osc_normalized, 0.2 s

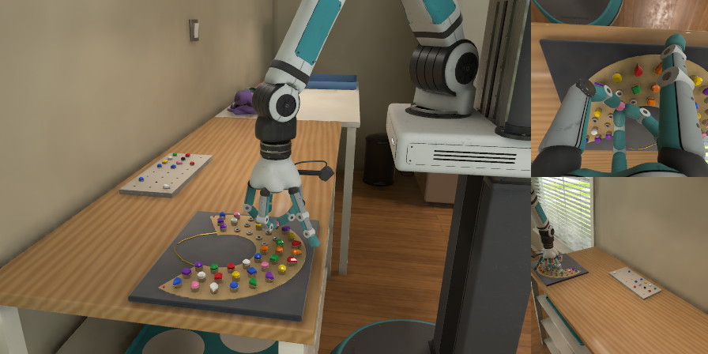R 395 283 46, 0 1 -100, 78 62 0, 10, tips 0 -12 132, 95 -31 143, 8 11 132, -8 10 132, -89 -29 145. Base. Camera 257 1076 444, 18 -92 -34, -98 -19 -1

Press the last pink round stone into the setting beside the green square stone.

[-0.001, -0.002, -0.043, 0.000, 0.000, 0.000, 1.00, 0.000, -0.017, 0.014, 0.000, 0.000, 0.000, 0.012, 0.012, 0.012, -0.013, 0.012, 0.013, 0.000, 0.000, 0.000, 0.000, 0.000, 0.000]
